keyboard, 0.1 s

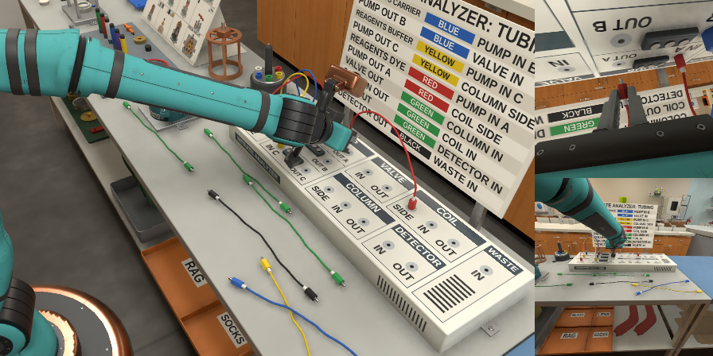R 175 655 905, 58 57 58, -70 0 71, 13. Camera 769, 0 65 76, 100 0 0

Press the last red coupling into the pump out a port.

> f4 w1 x13
